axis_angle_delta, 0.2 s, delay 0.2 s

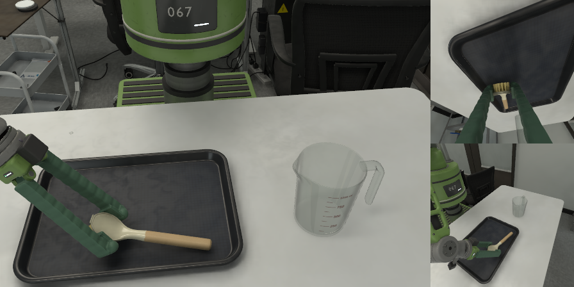R 673 -181 796, 11 57 -82, -98 20 0, 51. Camera 1160 -44 1408, -75 9 -66, 12 99 0

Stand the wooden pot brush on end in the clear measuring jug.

position: 0.1 0.3 1.9; rotation: -0.98 0.18 0.07 3.8; gripper: 4.2
